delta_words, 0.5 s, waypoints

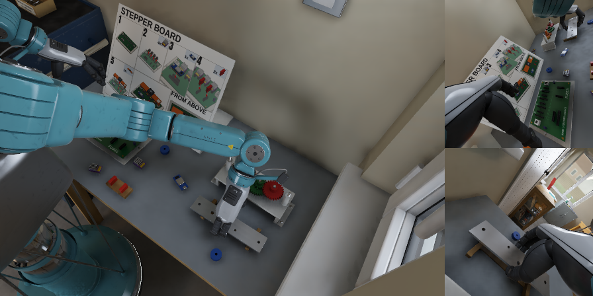R 69 746 300, 0 100 0, -54 0 -84, 40, tips 15 21 124, 21 75 125, 4 76 125. L -346 606 625, 0 100 0, -95 0 -31, 96, tips 15 12 123, 21 -106 124, 4 -106 125. Base. Camera 786, 6 81 58, 100 -7 0

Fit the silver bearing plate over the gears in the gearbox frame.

R right 1 up 77 away 2 ccw 31 close 15t501509499i500493499m500498500 L right 0
